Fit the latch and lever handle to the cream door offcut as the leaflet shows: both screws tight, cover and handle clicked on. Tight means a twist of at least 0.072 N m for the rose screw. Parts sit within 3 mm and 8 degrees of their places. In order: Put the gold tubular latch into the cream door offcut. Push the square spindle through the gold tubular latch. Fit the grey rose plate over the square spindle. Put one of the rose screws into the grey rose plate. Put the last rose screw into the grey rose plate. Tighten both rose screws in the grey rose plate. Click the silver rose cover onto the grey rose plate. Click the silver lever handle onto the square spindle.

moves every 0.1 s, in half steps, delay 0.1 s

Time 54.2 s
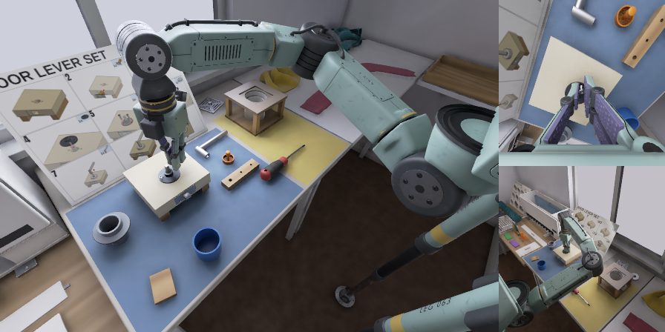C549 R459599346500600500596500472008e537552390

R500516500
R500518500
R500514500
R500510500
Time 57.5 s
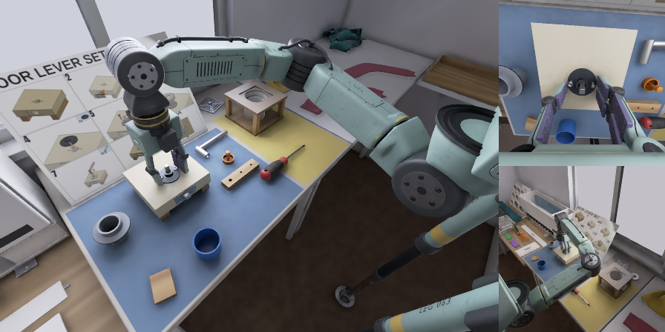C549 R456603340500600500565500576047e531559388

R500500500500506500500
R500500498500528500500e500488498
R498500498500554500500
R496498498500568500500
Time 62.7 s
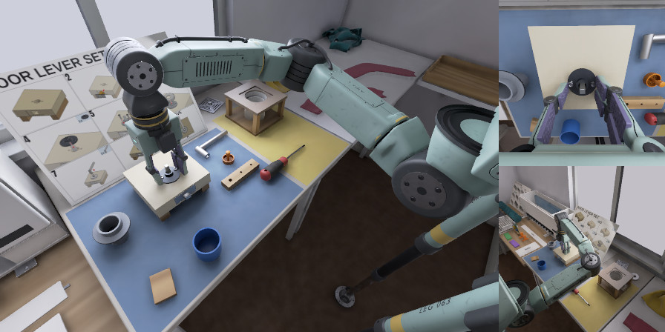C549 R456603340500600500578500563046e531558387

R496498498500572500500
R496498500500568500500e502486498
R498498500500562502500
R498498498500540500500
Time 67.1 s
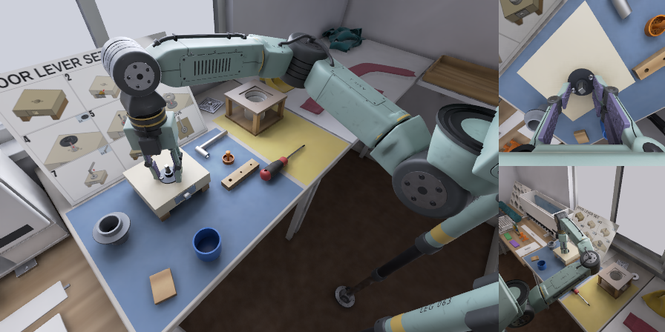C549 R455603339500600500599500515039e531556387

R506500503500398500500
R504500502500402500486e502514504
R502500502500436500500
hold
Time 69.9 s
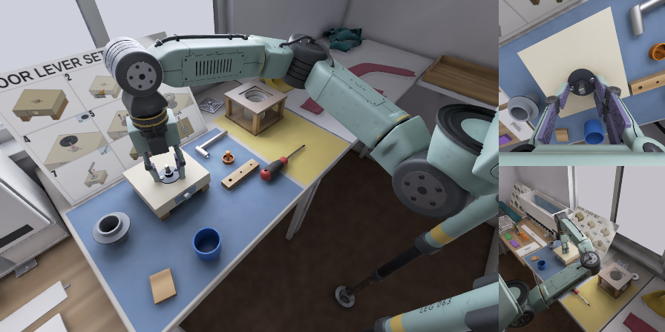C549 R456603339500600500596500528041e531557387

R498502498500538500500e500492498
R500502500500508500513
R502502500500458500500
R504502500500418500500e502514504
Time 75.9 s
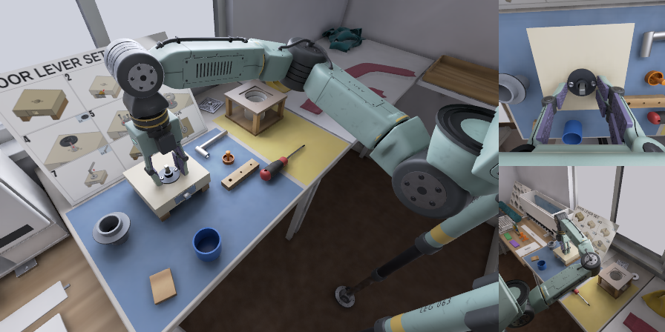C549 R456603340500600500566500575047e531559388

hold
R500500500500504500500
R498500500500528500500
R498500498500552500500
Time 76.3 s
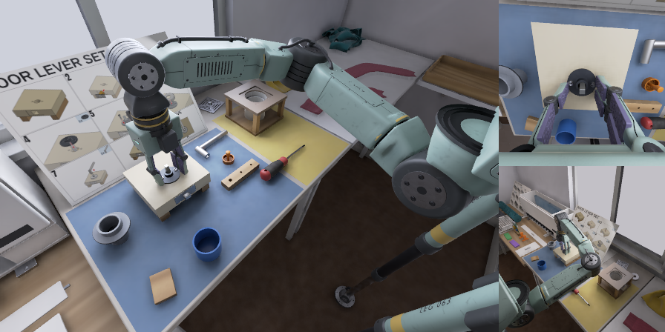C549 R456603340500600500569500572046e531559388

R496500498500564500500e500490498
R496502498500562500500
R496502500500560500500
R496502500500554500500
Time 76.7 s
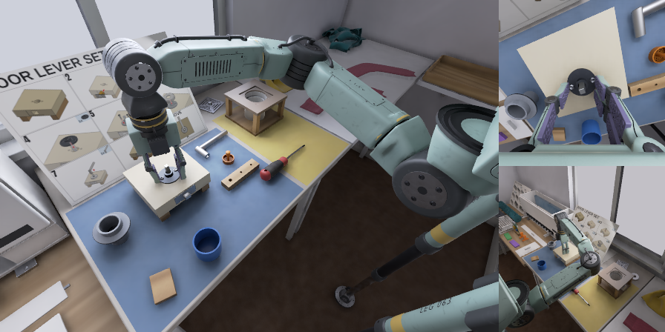C549 R456603339500600500592500540043e531558387

R498502500500536500500e504492500
R500502500500508500511
R502502502500464500500
R504502502500426500500
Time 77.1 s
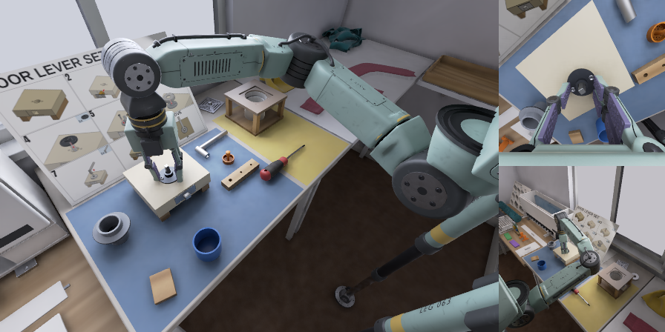C549 R456603339500600500596500528044e531557387

R504502500500408500500e502512504
R504500502500414500500
R504498502500444500500
hold
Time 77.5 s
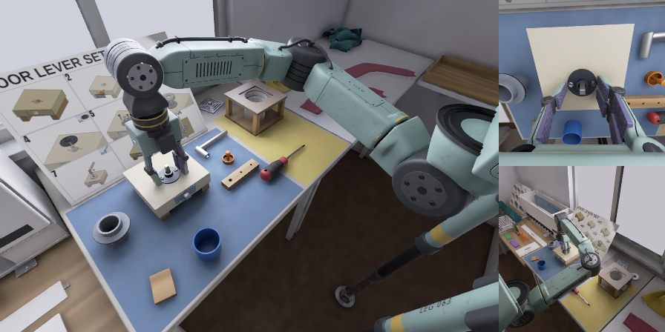C549 R456603340500600500566500575052e531560388

R500500500
hold
R500500500500504500500
R498500498500520500500
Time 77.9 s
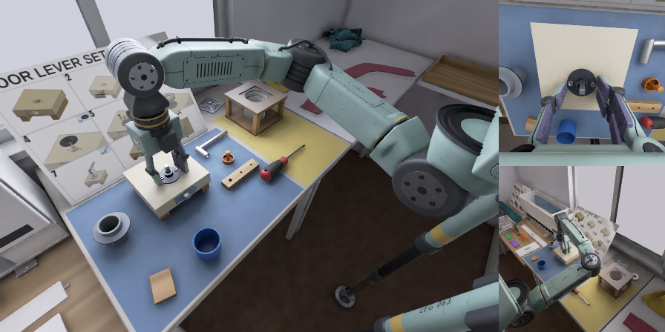C549 R456603340500600500566500575052e531560388

R498498498500540500500e500490498
R496498502500554500500
R497496506500562500500
R499500516500562500500e506490503
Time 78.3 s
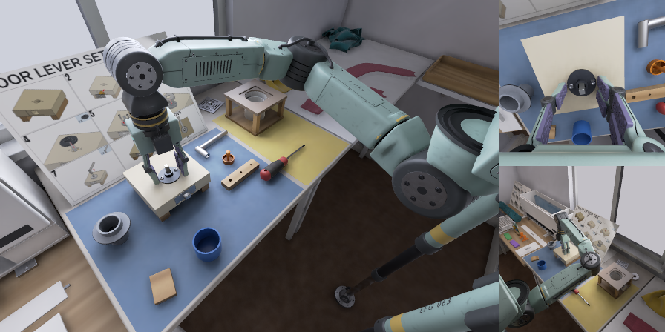C549 R456603340500600500588500548052e531558387

R500500526500558500463e513488507
R501500530500548500500
R504500524500538500500
R511502513500522500500
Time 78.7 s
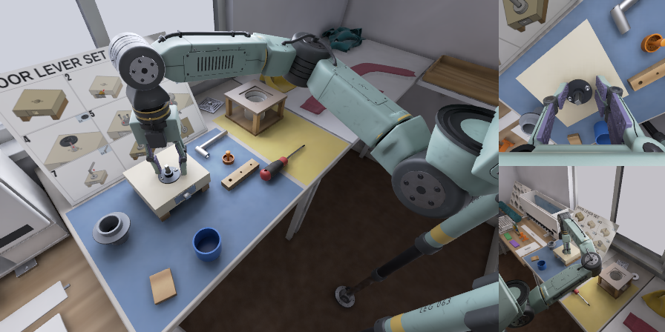C549 R456603345500600500599500513039e534557389

R516504505500510500500
hold
R504502500500500500478
hold
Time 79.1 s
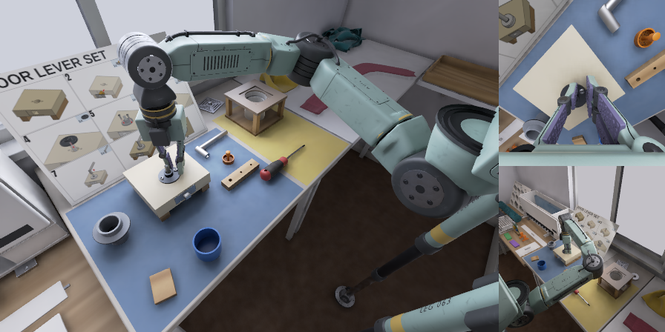C549 R458603346500600500600500509014e536557390

hold
hold
hold
hold
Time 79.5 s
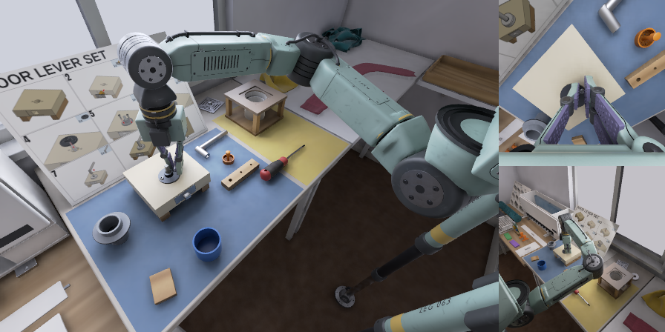C549 R458603346500600500600500509008e536557390

R500500500500502500500
R502500500500518500500
R502500500500536500500e504490500
R502502500500548500500
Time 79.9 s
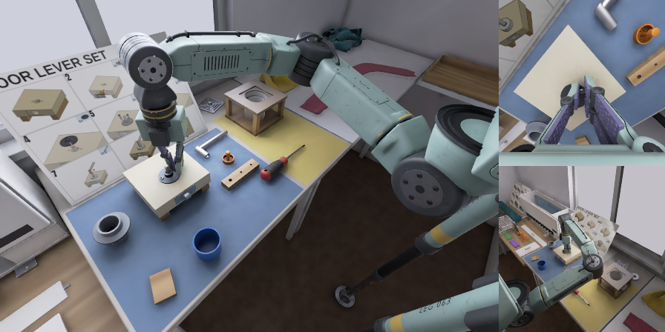C549 R458603346500600500600500496008e536556390

R504502498500552500500
R504500498500554500500
R502500498500550500500e506488501
R502500498500532500500
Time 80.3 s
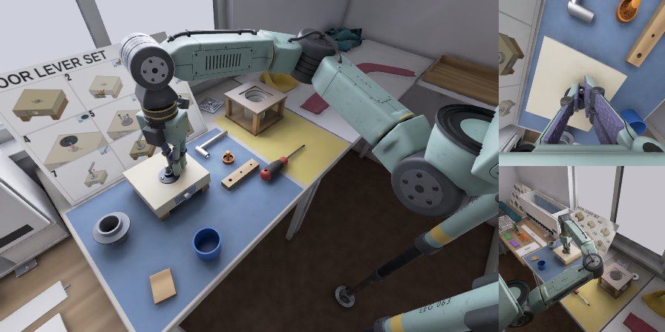C549 R459603346500600500592500460008e537555391

R500500500500512500514
R500500500500502500507
R500500500500496500500
R500500500500470498500
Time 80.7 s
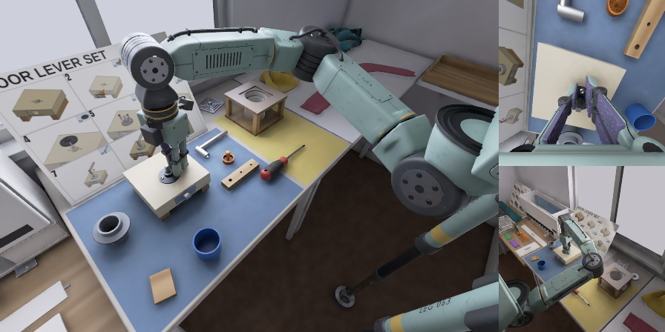C549 R459603346500600500590500456015e537554390

R498500502500440498500
R494500501500426500500e496510500
R494500499500430500500
R498500500500456500500
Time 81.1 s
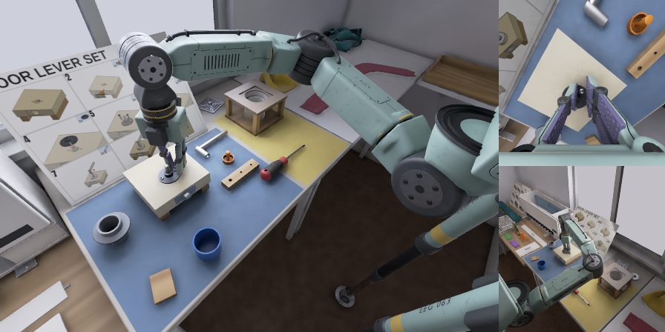C549 R458603346500600500600500501015e536556390

R500502500500480500485
hold
hold
hold
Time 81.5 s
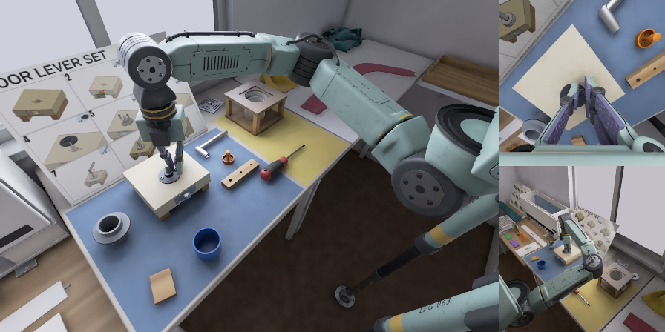C549 R458603346500600500600500510008e536557390

hold
hold
R500500500500504500500
R502500500500520500500
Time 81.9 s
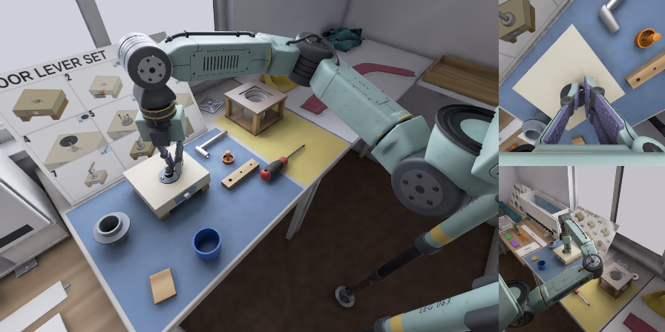C549 R458603346500600500600500509007e536557390

R502500500500536500500e504490500
R502500498500546500500
R504500498500552500500
R504500498500554500500
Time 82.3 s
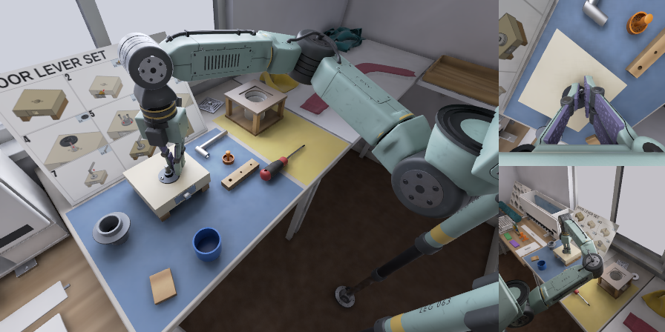C549 R459603346500600500599500483008e536556390

R504502500500550500500e504490500
R502502500500534500500
hold
hold
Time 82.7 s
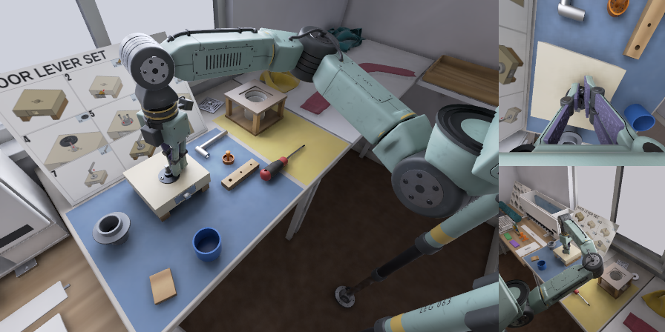C549 R459603346500600500589500455008e537554390

hold
R500498500500500500528
R500498500500502500500
R496496496500510500500
R491498489500518500500
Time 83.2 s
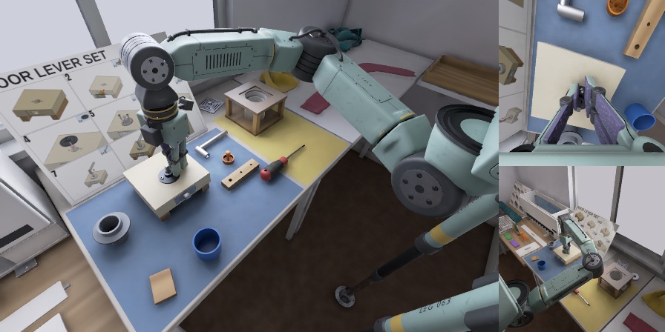C549 R459603346500600500589500454016e537554390

R487500487500520500500
R487500487500522500500
R485500485500524500500
R487500485500522500500e485490487
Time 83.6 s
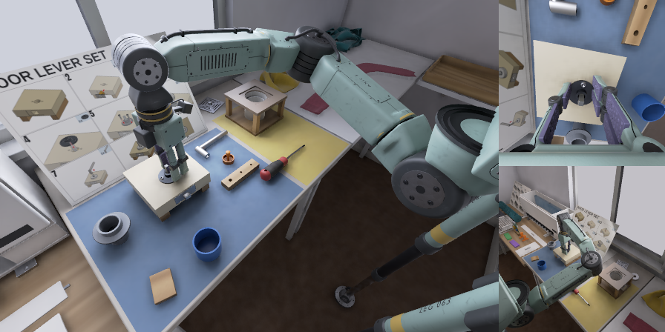C549 R456603343500600500581500441036e533554388

R487500485500522500500
R487500487500522500500
R485500487500522500500
R485500485500524500479
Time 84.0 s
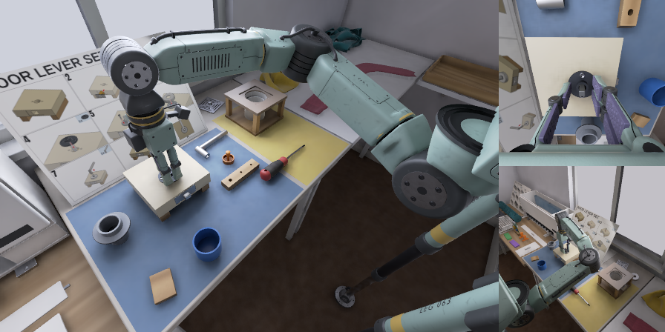C549 R454603340500600500570500428036e530552385

R487500485500524500500
R489500487500524502500
R491502491500524502500e495494494
R494504495500522500500e497490494
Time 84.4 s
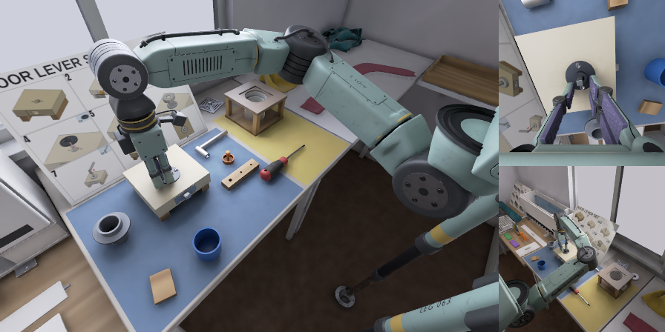C549 R451603337500600500556500417018e528552383

R498502498500514500500
R500502498500504500485
hold
hold
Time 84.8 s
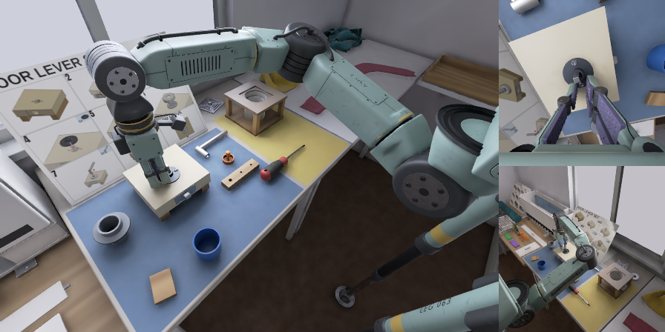C549 R451603336500600500549500413011e528551382

hold
hold
hold
R500500500498502500500
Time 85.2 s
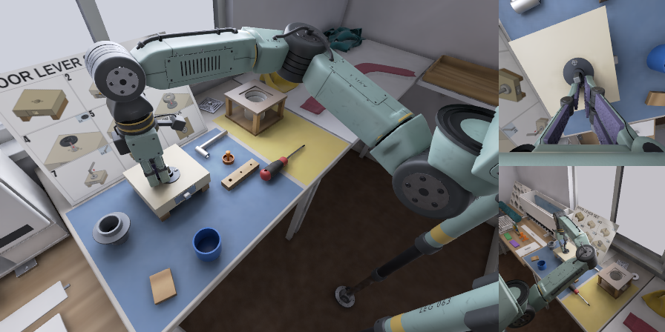C549 R450603337500600501549500413008e528551382

R500500500498518500500
R500500500500538500500
R500500502500550500500
R500500502500554500500
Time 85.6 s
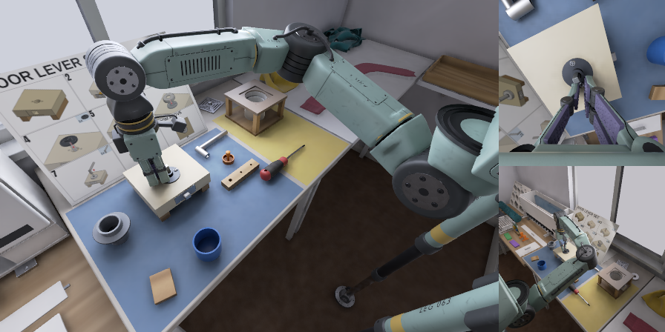C549 R450603337500600500532500405008e528550383

R500500502500554500500e504488498
R500500502500552500500
R500500500500534500500
R500500500500514500514
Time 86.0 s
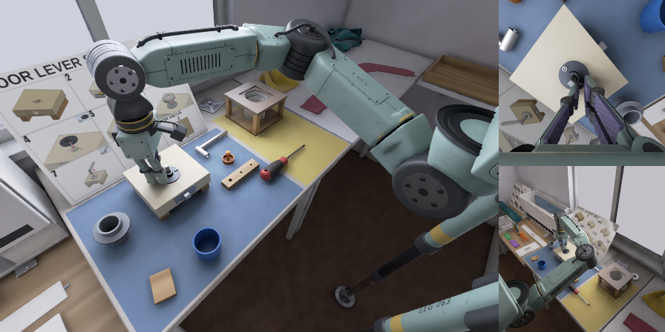C549 R450603337500600500499500400008e528549382

R500500500500504500507
R500500498500496500500
R502500500500468500500e500502502
R502500498500436500500
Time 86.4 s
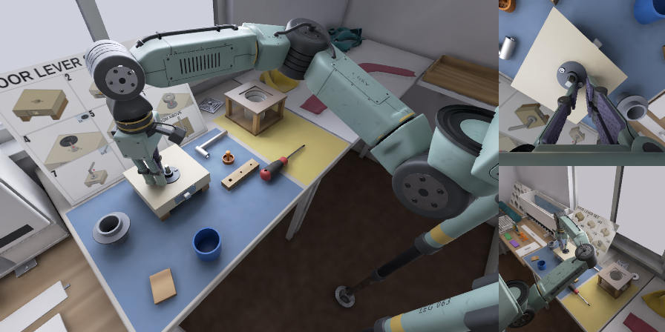C549 R450603337500600500494500400015e528549382

R500500496500422500500
R500500496500426500500e496510500
R500502498500454500500
R500502500500480500485
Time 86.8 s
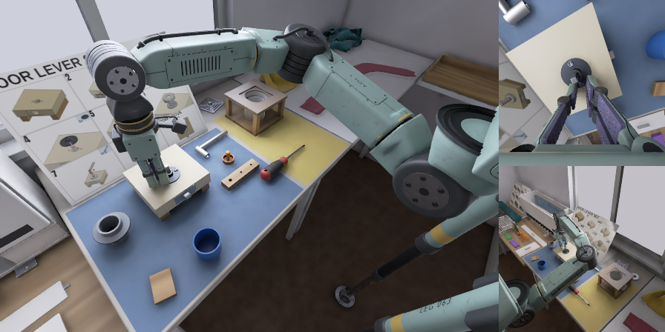C549 R450603337500600500546500411015e528551383

hold
hold
hold
hold
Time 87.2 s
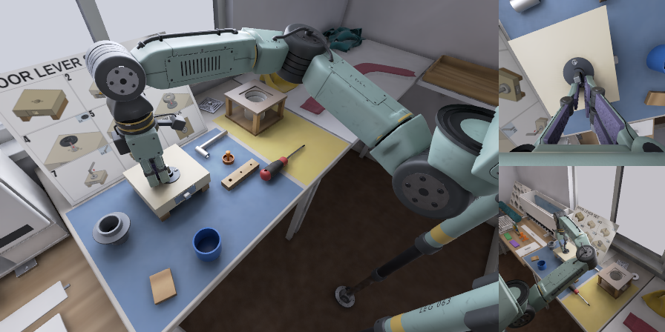C549 R450603337500600500549500413008e528551383

hold
R502500500500504500500
R500500500500520500500
R500500502500538500500
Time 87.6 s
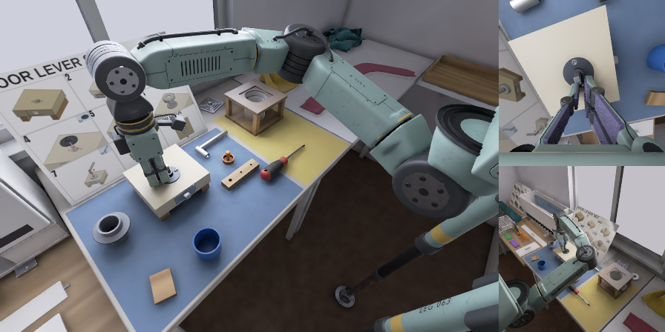C549 R450603337500600500547500412008e528551383

R500502502500550500500
R500502502500554500500e502488498
R500502502500556500500
R500502502500552500500
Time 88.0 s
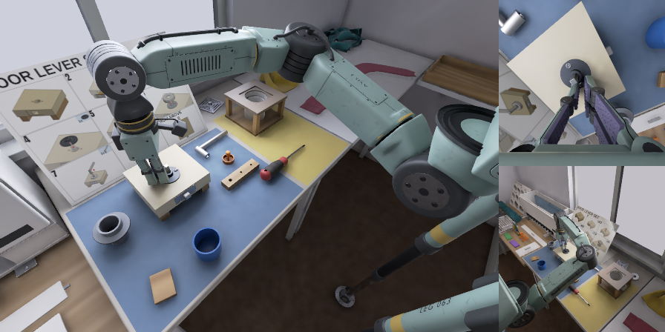C549 R450603337500600500513500401008e528549382

R500500502500534500500
R500500500500512500514
R500500500500504500507
hold
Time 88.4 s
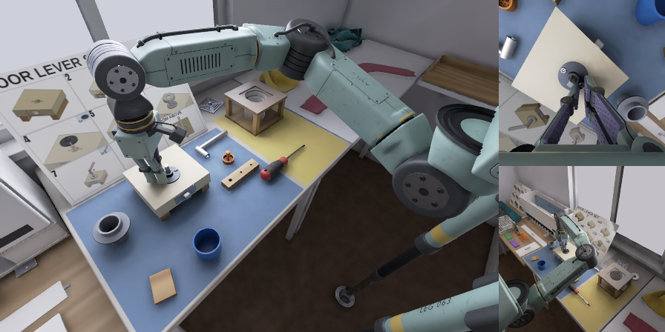C549 R450603337500600500494500400009e528549382

R502500502
hold
hold
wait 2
R502500502500478500500e502498500
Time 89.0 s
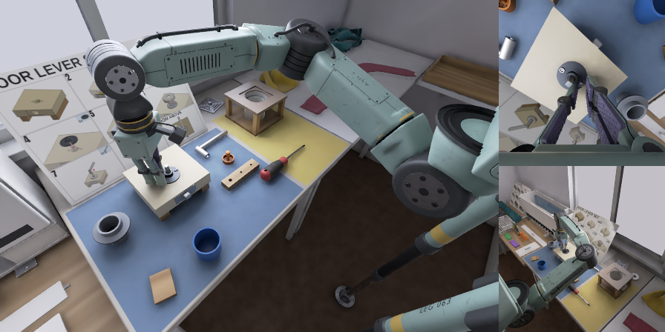C549 R450603337500600500493500400015e528549382

R502500500500456500500
R502500498500442500500
R500502496500436500500e496510502
R500500498500442500500
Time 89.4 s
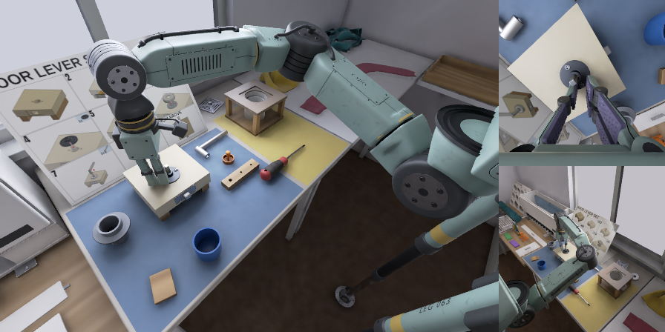C549 R451603337500600500530500405015e528550383

R500502498500456500500
R500502498500476500500
R500502500502492500485
hold
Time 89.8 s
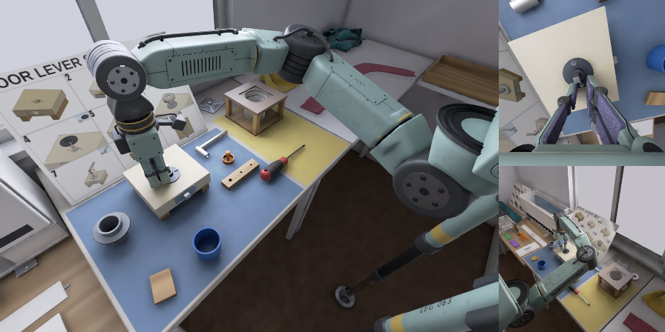C549 R451603337500600500549500413013e528551383

hold
hold
hold
hold
